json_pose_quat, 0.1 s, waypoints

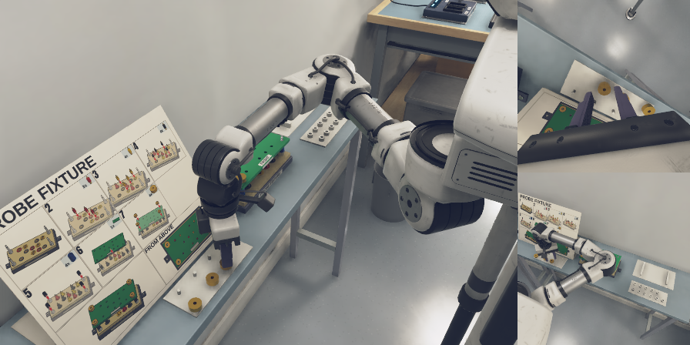R 579 142 43, 0 -1 -100, -70 72 0, 38. Base. Camera 209 619 710, 41 -68 -61, -86 -51 -1
{"arm": {"position": [0.579, 0.142, 0.043], "rotation": [0.002, 0.376, -0.927, 0.002], "gripper": 0.038}, "base": [0.000, 0.000, 0.000]}

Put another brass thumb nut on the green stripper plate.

{"arm": {"position": [0.578, 0.141, 0.042], "rotation": [0.001, 0.373, -0.928, 0.002]}}
